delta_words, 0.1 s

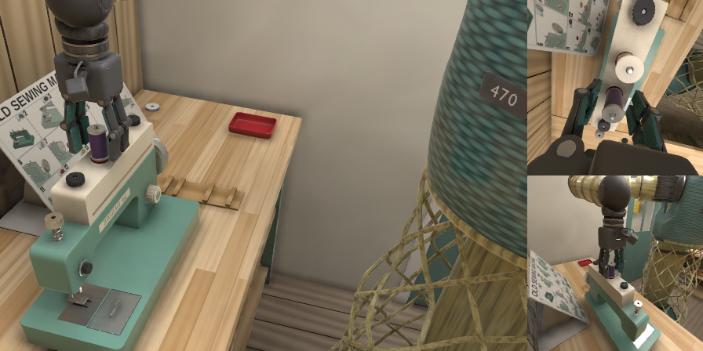R -234 413 645, 0 100 0, 98 0 -21, 55. Base. Camera 694, 5 58 81, 100 -9 0

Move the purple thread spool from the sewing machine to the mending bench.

R left 1 up 1 close 15
